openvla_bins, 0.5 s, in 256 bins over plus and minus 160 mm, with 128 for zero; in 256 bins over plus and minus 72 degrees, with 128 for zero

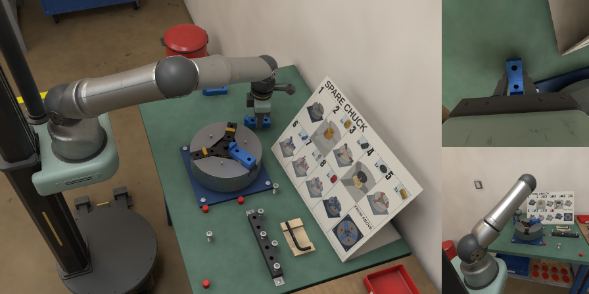R 123 -87 1502, -1 63 78, 5 78 -63, 30. Base. Camera 1140, 1 -63 -78

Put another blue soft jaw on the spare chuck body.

115 90 53 128 112 108 0 128 128 128
